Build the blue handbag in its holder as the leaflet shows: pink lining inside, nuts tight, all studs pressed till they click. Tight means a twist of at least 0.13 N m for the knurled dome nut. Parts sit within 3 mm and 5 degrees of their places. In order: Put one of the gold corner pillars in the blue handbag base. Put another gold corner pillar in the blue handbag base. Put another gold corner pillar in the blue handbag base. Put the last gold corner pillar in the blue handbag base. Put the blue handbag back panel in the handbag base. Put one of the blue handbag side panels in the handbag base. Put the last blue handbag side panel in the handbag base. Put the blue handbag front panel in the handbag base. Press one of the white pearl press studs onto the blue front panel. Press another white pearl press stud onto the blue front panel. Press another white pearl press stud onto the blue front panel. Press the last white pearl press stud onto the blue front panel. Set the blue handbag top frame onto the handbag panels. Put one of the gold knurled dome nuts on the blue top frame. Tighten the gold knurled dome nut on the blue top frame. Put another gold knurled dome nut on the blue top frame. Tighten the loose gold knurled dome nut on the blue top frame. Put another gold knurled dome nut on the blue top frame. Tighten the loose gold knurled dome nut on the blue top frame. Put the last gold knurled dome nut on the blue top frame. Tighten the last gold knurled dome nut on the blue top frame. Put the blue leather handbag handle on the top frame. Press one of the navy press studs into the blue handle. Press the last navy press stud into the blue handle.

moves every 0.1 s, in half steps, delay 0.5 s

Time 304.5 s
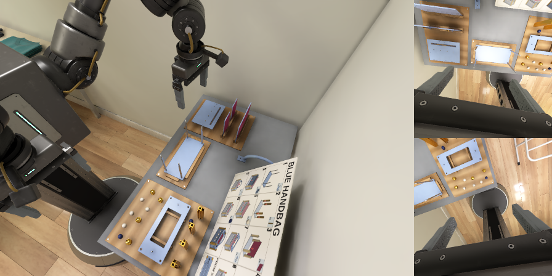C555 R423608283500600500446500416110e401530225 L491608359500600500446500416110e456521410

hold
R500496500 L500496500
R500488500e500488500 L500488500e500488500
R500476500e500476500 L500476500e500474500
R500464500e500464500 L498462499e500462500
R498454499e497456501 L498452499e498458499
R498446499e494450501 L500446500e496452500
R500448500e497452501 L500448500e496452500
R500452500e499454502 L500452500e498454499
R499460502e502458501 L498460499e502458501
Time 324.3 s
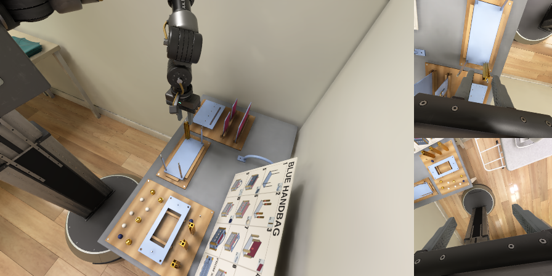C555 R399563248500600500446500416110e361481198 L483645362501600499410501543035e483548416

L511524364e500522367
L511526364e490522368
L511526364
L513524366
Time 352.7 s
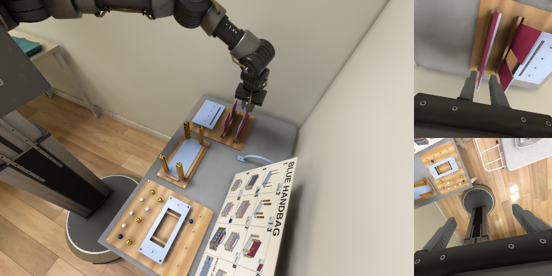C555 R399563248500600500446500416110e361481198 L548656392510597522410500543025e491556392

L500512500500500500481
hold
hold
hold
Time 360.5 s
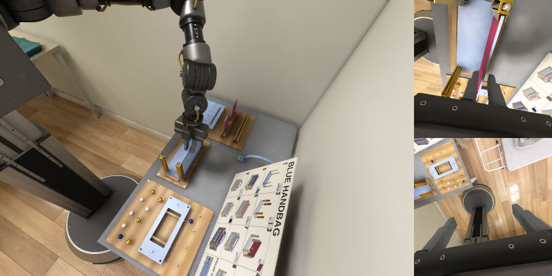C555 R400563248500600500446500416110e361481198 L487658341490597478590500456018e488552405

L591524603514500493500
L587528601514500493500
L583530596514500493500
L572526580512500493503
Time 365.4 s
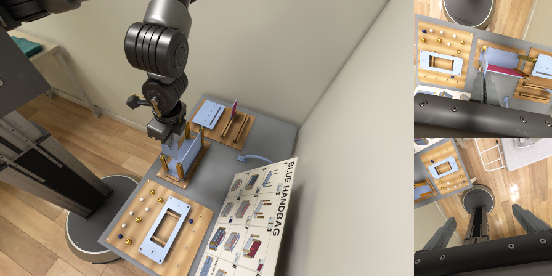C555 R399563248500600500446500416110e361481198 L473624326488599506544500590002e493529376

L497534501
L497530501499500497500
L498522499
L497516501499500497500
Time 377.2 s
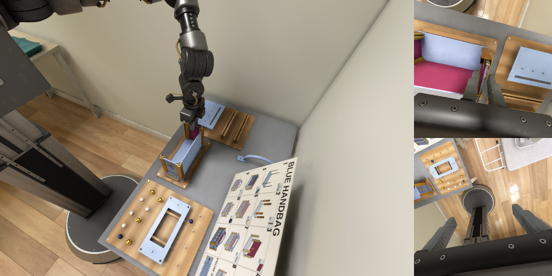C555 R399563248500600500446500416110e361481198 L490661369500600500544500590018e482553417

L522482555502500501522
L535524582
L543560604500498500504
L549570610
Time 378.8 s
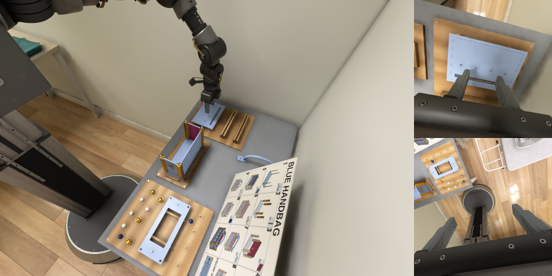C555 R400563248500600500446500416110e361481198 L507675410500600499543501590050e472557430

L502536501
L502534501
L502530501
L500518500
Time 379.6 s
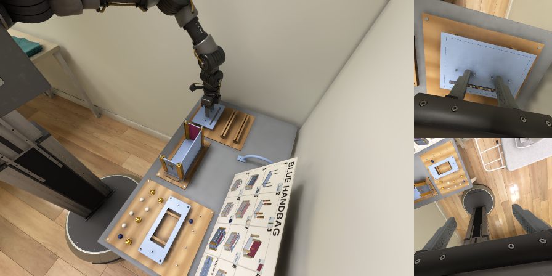C555 R399563248500600500446500416110e361481198 L508684410500600500543500590047e475563425

L500502500500500500497
hold
L500502500500500500497
hold
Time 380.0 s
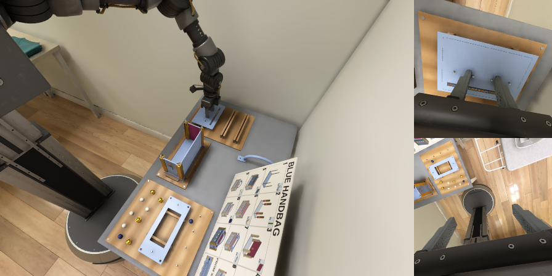C555 R399563248500600500446500416110e361481198 L508684410500600500543500590042e475563425

L500500500
L500496500500494500500
L497490501500484500500
L493490503500456500500
L489494502500426500500
L483498504500402500500
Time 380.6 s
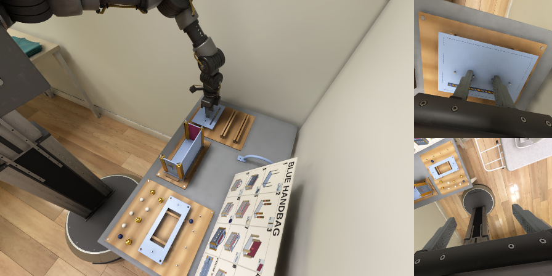C555 R399563248500600500446500416110e361481198 L508685410500600500543500590039e475563425

L483498504500390500500
L482498505500384500500e488500516
L482500503500384500500e490498512
L482500503499382502497
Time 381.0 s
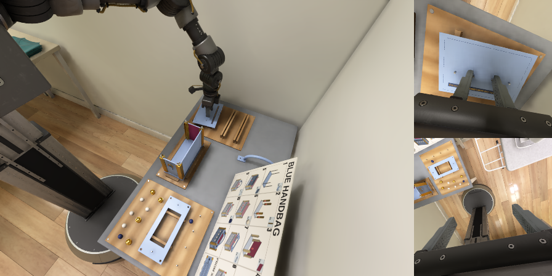C555 R400563248500600500446500416110e361481198 L507683411500600500524500597038e474563426

L481500504499384502500
L481498504500382500500
L482498503500384500500
L483498504500384500500
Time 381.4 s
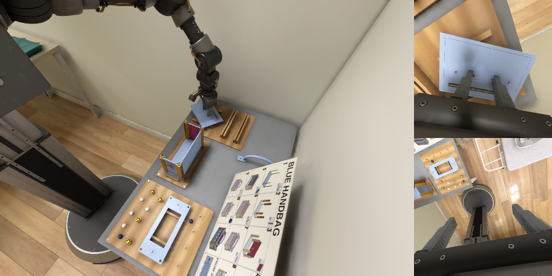C555 R400563248500600500446500416110e361481198 L503683411500600500441500581038e471563430

L481500504499382502500
L482500503499382502500e491496511
L483500504500386500500e496494507
L485498502500398500500e492498509
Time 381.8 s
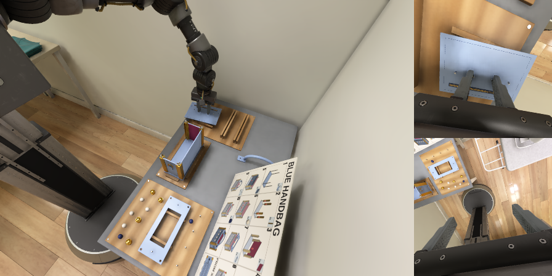C555 R399563248500600500446500416110e361481198 L500683412500600500402500522038e469564432

L486500503500416500500e493500507
L491506504499448502500
L497510501500476500500
hold
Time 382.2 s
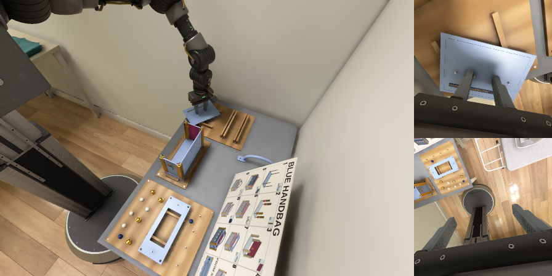C555 R399563248500600500446500416110e361481198 L496683413500600500418500443037e466564435

hold
hold
hold
hold
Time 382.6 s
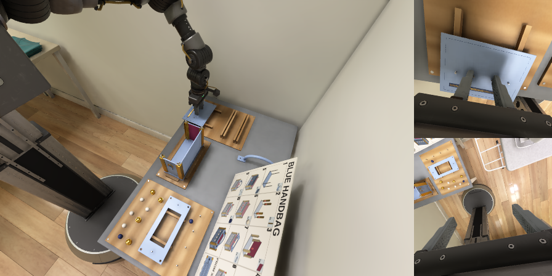C555 R399563248500600500446500416110e361481198 L494684413500600500456500410037e465564436

L500500500500500500510
hold
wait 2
L498498499
L498486499
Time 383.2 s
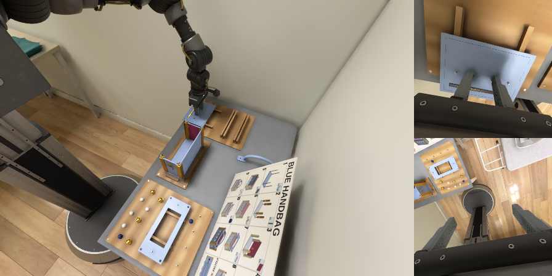C555 R399563248500600500446500416110e361481198 L494684413500600500456500410037e465564436

L496472500494498501494
L480472494476492508500
L458480487453486518484
L441488481431474522500
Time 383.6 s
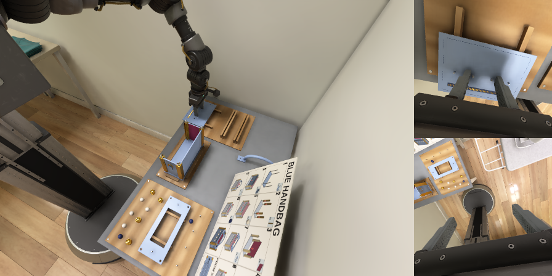C555 R399563248500600500446500416110e361481198 L494684413500600500456500410047e465564436

L436492481421462523497
L446494484428450516500
L461496487442440508500
L475498491454430501500
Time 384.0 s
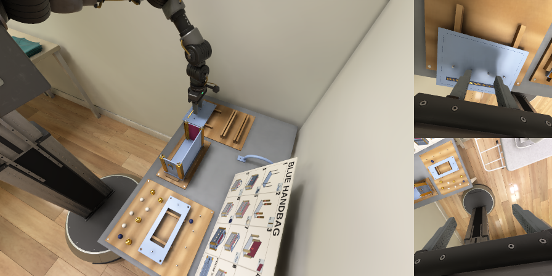C555 R399563248500600500446500416110e361481198 L490680412495599484461484409031e462560441

L481500493460422496500
L485502498465414492494
L490502501466404486500
L488504507467396481500
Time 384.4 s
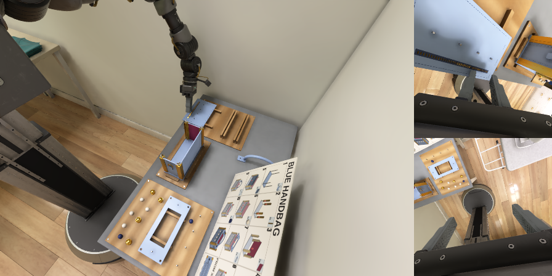C555 R399563248500600500446500416110e361481198 L480679409495582443489443418028e457560445

L486502510470398476500
L486502515477406473500e401604496
L486502515483426478500e403586495
L488502516491448485500e422560495
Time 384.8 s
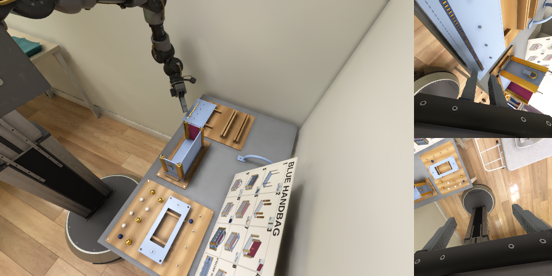C555 R399563248500600500446500416110e361481198 L477679408532566432526425440022e450569447

L495500508496474491500
hold
hold
L500500500500498500500
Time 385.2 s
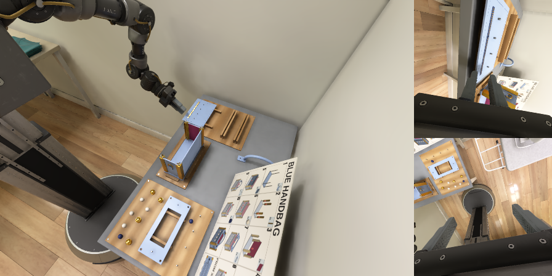C555 R399563248500600500446500416110e361481198 L475680409579546459540411479022e436588447

hold
hold
L500502500497500493500
L503508499493500481500e456542484
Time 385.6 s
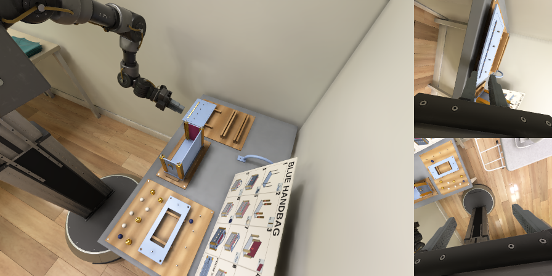C555 R399563248500600500446500416110e361481198 L474680411587540471538409487022e426596446

L503510499494500480500e441544484
Le446522496
Le454502509
Le456496512
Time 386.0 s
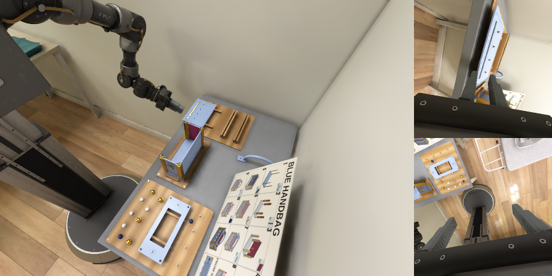C555 R399563248500600500446500416110e361481198 L474680411588539472537408488022e425597446

Le456496510
Le454496509
Le452498505
Le450500504
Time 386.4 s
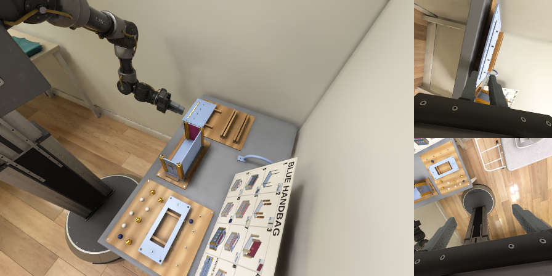C555 R399563248500600500446500416110e361481198 L474681411591530471529405491022e416603444

Le450502501
Le449504498
Le447504494
Le446506492
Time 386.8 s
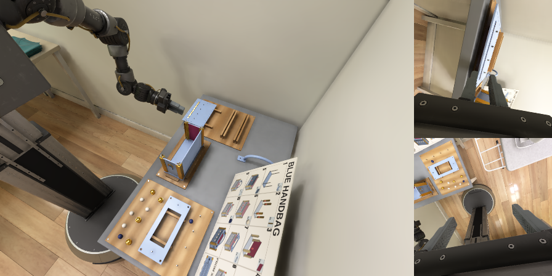C555 R399563248500600500446500416110e361481198 L474681411591530471529405491022e407602446

Le447508490
Le448510485
Le450510482
Le450512478
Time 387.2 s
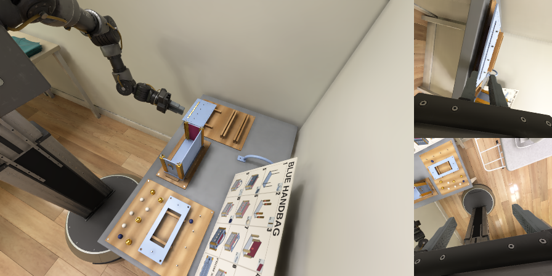C555 R399563248500600500446500416110e361481198 L474681411591530471529405491022e397602446

Le452514474
L500500500500500500491e455516471
L504504500494500484500e465544444
L508514503486500458500
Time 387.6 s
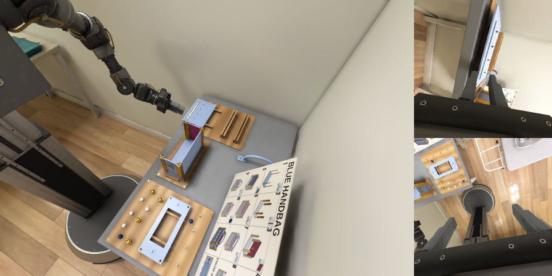C555 R399563248500600500446500416110e361481198 L474681411591530471529405491022e386604444

L510520499485500453500
L514516493489500465500
L523508491495500482500
L525502490
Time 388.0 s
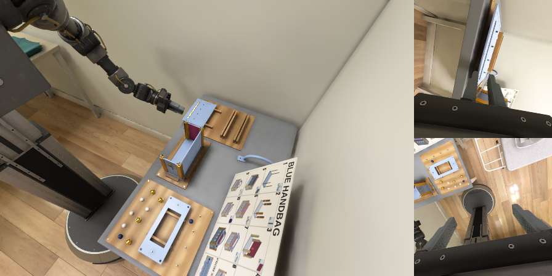C555 R399563248500600500446500416110e361481198 L474681411591529471528404491013e377607439

L527500491
L524498492
L519500493
L509500496500500500487
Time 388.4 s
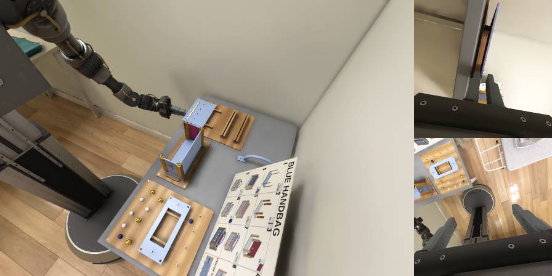C555 R400563248500600500446500416110e361481198 L477685410595501469501400500013e379622422

hold
hold
hold
hold
